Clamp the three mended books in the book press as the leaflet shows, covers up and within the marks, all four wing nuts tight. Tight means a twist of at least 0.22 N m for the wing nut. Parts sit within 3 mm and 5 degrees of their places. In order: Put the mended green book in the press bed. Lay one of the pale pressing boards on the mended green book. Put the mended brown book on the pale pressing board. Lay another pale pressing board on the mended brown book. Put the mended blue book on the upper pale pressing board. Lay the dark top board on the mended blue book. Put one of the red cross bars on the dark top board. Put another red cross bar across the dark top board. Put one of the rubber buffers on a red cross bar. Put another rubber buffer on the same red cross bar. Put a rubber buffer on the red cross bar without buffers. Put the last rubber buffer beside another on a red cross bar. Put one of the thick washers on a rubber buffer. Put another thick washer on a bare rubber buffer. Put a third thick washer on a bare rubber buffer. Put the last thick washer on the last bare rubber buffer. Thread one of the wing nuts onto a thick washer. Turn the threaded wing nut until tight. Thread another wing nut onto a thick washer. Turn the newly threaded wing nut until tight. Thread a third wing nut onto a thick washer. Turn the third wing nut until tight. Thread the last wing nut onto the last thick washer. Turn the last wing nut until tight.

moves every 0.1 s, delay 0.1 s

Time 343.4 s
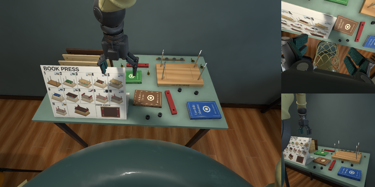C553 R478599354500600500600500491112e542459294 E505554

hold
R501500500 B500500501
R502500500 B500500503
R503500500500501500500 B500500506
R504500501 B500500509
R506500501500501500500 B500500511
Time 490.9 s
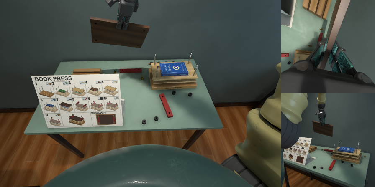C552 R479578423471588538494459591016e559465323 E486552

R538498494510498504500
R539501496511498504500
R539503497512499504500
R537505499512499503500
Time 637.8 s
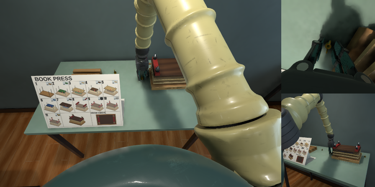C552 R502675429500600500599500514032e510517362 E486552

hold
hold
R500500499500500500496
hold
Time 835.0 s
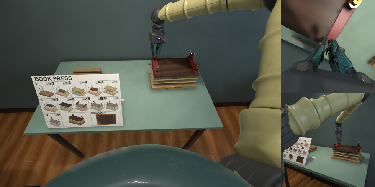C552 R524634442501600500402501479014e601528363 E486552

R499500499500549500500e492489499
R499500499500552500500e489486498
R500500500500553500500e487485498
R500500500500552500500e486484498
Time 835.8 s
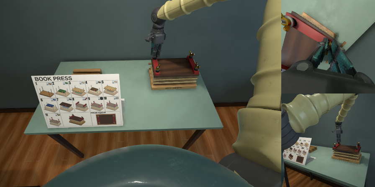C552 R524634442500600500476500597014e591516362 E486552

R499500500500552499500e479483497
R500500500500552499500e476483497
R499500500500552499500e473482496
R499500500500552499500e472483496
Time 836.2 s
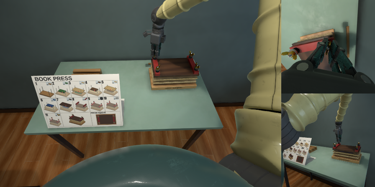C552 R524634442500600500553500585014e582509361 E486552

R499500500500551499500e470483496
R499499500500551499500e469484495
R500499500500552499500e467485495
R500499500500552499500e466487495
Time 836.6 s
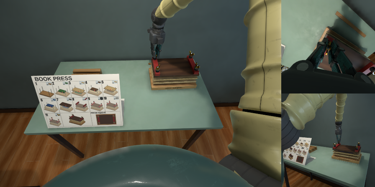C552 R524634442500600500598500522014e570502359 E486552

R500500500500552499500e465488495
R500500500500552499500e464489495
R500499499500552499500e463491494
R500499500500551499500e462493494
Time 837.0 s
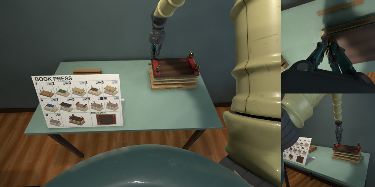C552 R524634442499600500583500445014e555497357 E486552

R500499500500551499500e462495494
R500500500500552499500e462497495
R500500500500552499500e461499494
R500500500500551499500e461501494
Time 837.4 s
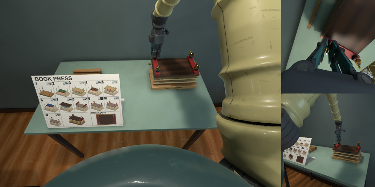C552 R524634442499600500519500402014e540495355 E486552

R500500500500552499500e461503494
R499500500500552499500e461505495
R499499500500551499500e462507495
R500499500500552499500e462509494
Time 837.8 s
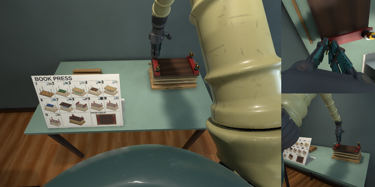C552 R524634442499600500443500418014e524496352 E486552

R500499500500544499500e468509495
R500499499500531499500
R500499499500517499500
R500499499500507499500
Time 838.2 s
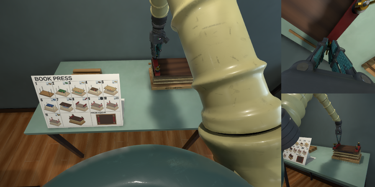C552 R524634442500600500407500463014e512499350 E486552

hold
hold
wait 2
R500499499500500500540
hold
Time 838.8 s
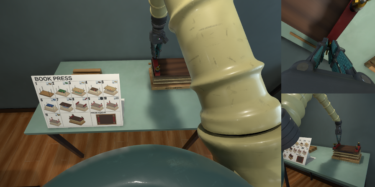C552 R524634442500600500406500466014e510499350 E486552

hold
hold
hold
hold
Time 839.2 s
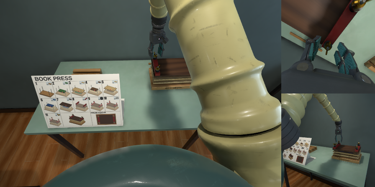C552 R524634442500600500406500466054e510499350 E486552

R500500500500495500500
R500500500500488500500
R500500500500475500500
R500500500500460500500
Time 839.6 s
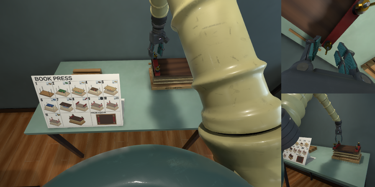C552 R524634442500600500412500453054e512499350 E486552

R500499500500451500500
R500499500500449500500e536492505
R499499500500448500500e538494506
R499500500500448500500e536497506
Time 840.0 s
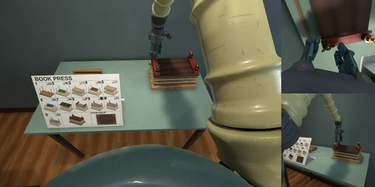C552 R524634442500600500467500406054e524496352 E486552

R500500500500448500500e536499506
R500500500499448500500e537501506
R500500499499449500500e536502506
R500500499500449500500e535504505
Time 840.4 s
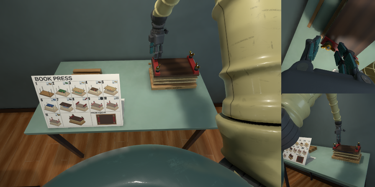C552 R524634442501600500545500411054e540495355 E486552

R499499500500448500500e536505505
R499499500500449500500
R500500500500449500500
R500501499499448500500
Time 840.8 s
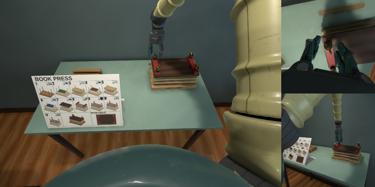C552 R524634442501600500595500469054e556497357 E486552

R500500500499448500500
R500499500500449500500e535514504
R499499499500449501500
R500500499499448500500
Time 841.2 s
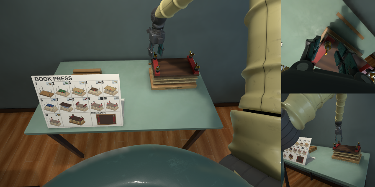C552 R524634442501600500588499547054e570502359 E486552

R500500500500449500500
R498499500500449500500e527517503
R499499499500448500500
R500501499500448500500
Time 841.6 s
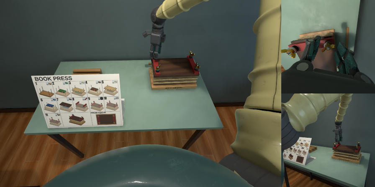C552 R524634442501600500528500596054e583509361 E486552

R500501500499449500500
R500501499499448500500e521519503
R499500499500448500500e520519503
R500500499500448500500e517517502
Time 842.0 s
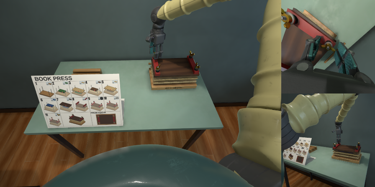C552 R524634442501600500451500587054e592517362 E486552

R500500500500448500500e515516502
R499499501500449500500e513516502
R499500500500448500500e512515502
R499500499499448500500e511515502
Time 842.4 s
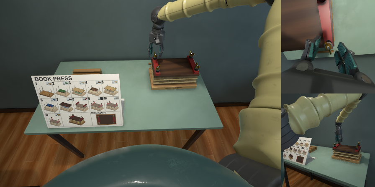C552 R524634442501600500403501525054e598524363 E486552

R500500499499456500500
R499500500500469500500
R499500500500483500500
R499499499500493500500
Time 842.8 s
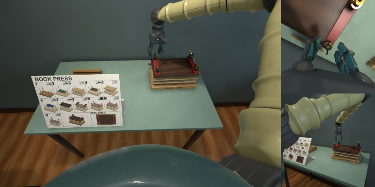C552 R524635442501600500405501468054e602529364 E486552

hold
hold
R500500500500501500460
R500500500500500500460
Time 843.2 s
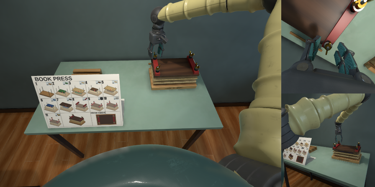C552 R524634442501600500406501465054e602530364 E486552

R499499500500500500460
R499499500500500500465
hold
hold
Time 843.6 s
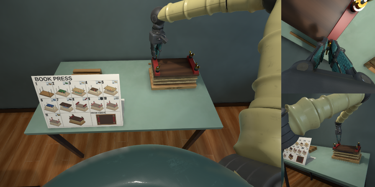C552 R524634442501600500406501465014e602530364 E486552

R500499500500505500500
R500499499500512500500
R500500499500525500500e498496499
R500500499501540500500e495492499
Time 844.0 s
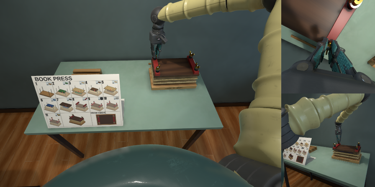C552 R524634442501600500403501478014e601529364 E486552

R500500499501549500500e491488498
R500500500500551500500e488486498
R500500500500553500500e487484498
R500499500500553500500e486483499
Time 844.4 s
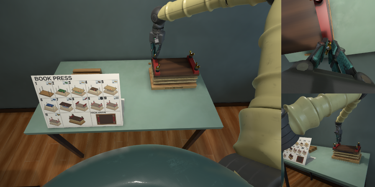C552 R524634442500600500413500550014e598524363 E486552

R500499500500554500500e484483498
R500499500500555499500e482483498
R500499500500554499500e480483498
R500499500500554499500e478481497
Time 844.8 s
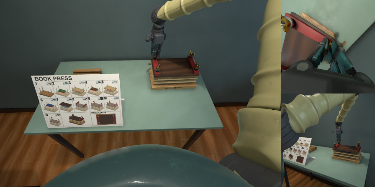C552 R524634442500600500478500597014e592517362 E486552

R500499500500555499500e476481497
R500499500500555499500e474481497
R500500500500549499500e476483497
R500500500500535499500
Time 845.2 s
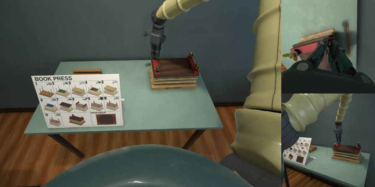C552 R524634442500600500556500583014e582509361 E486552

R500500500500521499500
R500500500500510499500
hold
hold
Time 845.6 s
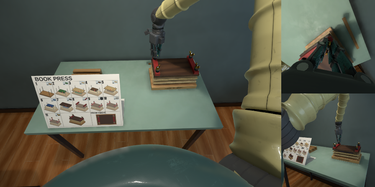C552 R524635442500600500577500564014e576506360 E486552

R500499500501522500500
R500499500501541500500
R500499500500530499500
R500499500500510499500
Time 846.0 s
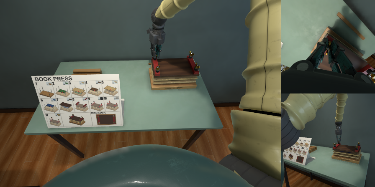C552 R524635442500600500594500533014e571503360 E486552

hold
hold
R500499500500517500500e493497498
R500499500500531500500e484493497
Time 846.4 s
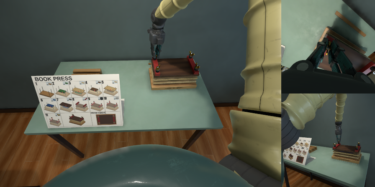C552 R524635442500600500596500527014e569502359 E486552

R500499500500523500500e487494498
Re494497499
hold
hold
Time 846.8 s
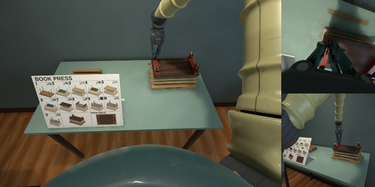C552 R524634442500600500600500501014e565500359 E486552

hold
R500499500501517499500
R500499500501530499500
R500499500500522500500
R500499500500508500500
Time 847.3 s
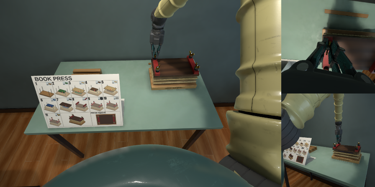C552 R524634442500600500598500478014e560498358 E486552

hold
hold
R500499500500518499500e491497498
R500499500500531500500e482495497
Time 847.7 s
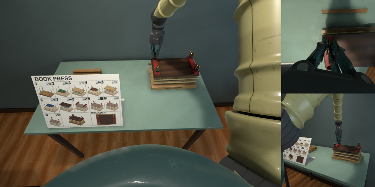C552 R524634442500600500596500472014e559498358 E486552

R500499500500523500500e485496497
Re493498499
hold
hold
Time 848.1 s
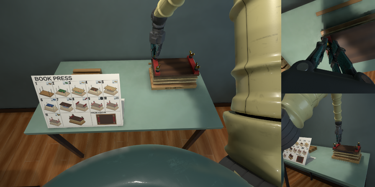C552 R524634442500600500586500449016e555497357 E486552

R500499500
hold
R500499500500505500534
hold
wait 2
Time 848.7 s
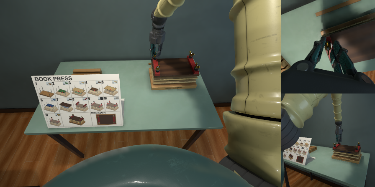C552 R524634442500600500585500447037e555497357 E486552

hold
hold
R499491500
R499480500
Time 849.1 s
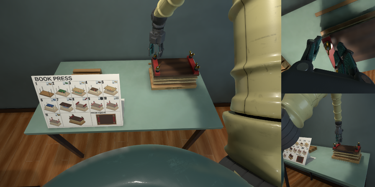C552 R524634442500600500584500445050e554497357 E486552

R498468498
R498461495500500500513
R497460490
R497463486500500499527e504477479
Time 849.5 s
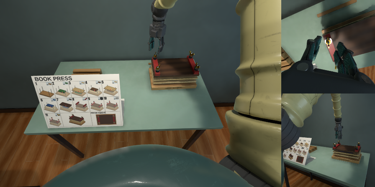C552 R523622441500600500584500445050e555490351 E486552

R496462484
R496463483500500500514
R497465483
R498470485
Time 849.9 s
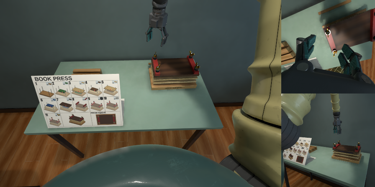C552 R522605434500600501583500445088e556479341 E486552

R498478490
R498485493
R499493497
R500498499
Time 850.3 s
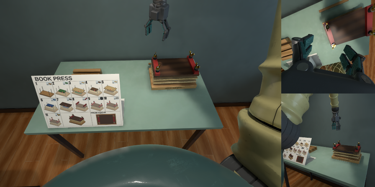C552 R521595429500600501584500445090e557473334 E486552

hold
hold
hold
R507502502500496500500
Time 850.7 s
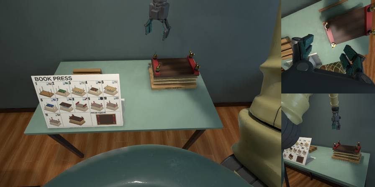C552 R521594429500600500584500445090e557473334 E486552

R516505505500491500492
R526510508500487500500e528510508
R532512509500484500484
R535514508500483500500
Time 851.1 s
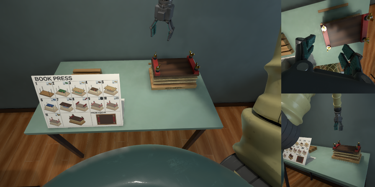C552 R530597432500600500591500459079e564475336 E486552

R535513507500483500492
R535512507500482500500
R535511509500482500492
R536510510500483499500e533516505
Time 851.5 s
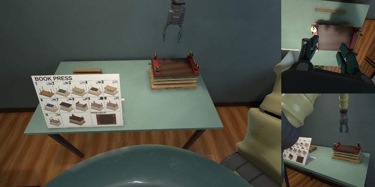C552 R546603435500600500599500485062e579481339 E486552

R536509509500483499492e533516504
R535510508500483500500
R534510508500483500493
R535511508500483500500
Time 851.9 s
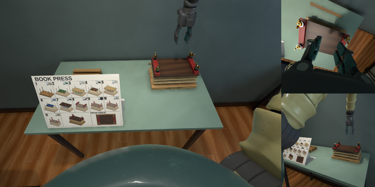C552 R561608440500600500599500512046e594489341 E486552

R536513509501482499500
R535517509501483499500
R533522508500484500500e525524505
R528526507500486500500e522525506
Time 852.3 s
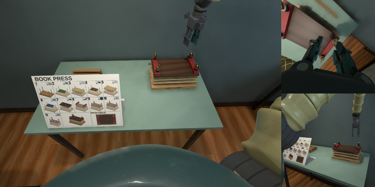C552 R577615444500600500593500537042e605497342 E486552

R521527504500489500500e515521506
R510523502e507514506
R502518499501499499500e502508505
R499509499e499503503
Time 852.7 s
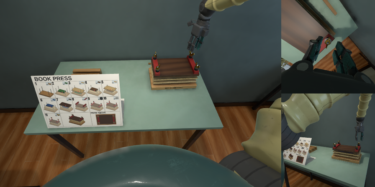C552 R585626445500600500587500549042e612506345 E486552

R499502499
R499499499500500500500
hold
hold
hold
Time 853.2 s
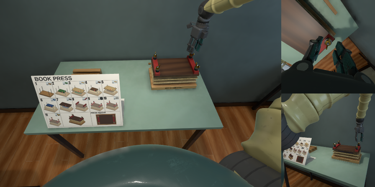C552 R585627445500600500587500549042e612507346 E486552

hold
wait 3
R498506500
R498512501500500500496
R499513501
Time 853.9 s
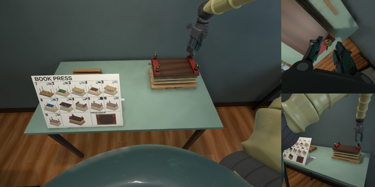C552 R584629445500600500587500549042e612507347 E486552

R499511501500500500494
R499507500
R499503500
R499501500
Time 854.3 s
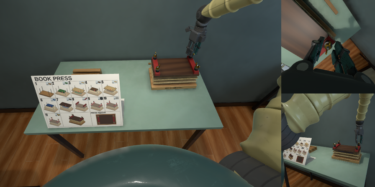C552 R584634446500600500587500549034e611510349 E486552

hold
R499500499500500500494
R499499499
R499499499500500500472
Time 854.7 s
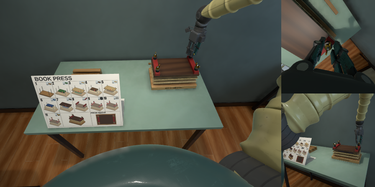C552 R584634446500600500587500549028e611510349 E486552

hold
hold
hold
hold
hold
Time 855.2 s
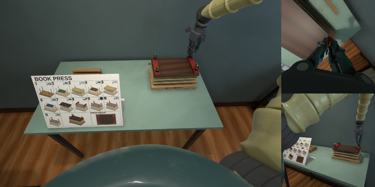C552 R584634446500600500587500549014e611510349 E486552

R499499501501516500500
R499499501501530500500
R499499501500523500500
R499499501500510500500
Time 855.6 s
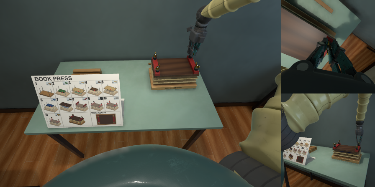C552 R584634446500600500597500526015e608508350 E486552

hold
R499499501
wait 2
R499499501501502500536
hold
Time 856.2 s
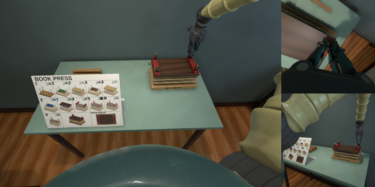C552 R584634446500600500597500523014e606507350 E486552

hold
R499499500500501500500
hold
hold
